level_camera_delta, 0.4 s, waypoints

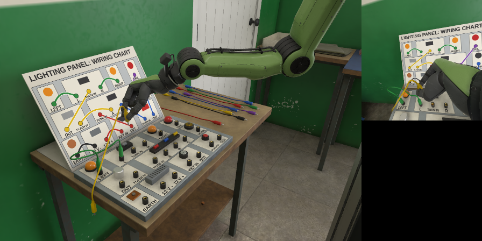R -146 348 694, -47 74 -49, -70 2 71, 1, tips 15 34 124, 17 55 125, 7 45 63, -10 43 56. Camera 1332, 0 47 88, 100 -1 0

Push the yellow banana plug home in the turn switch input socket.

R491445472500497502499t505526489i504474487m500500500r500500500
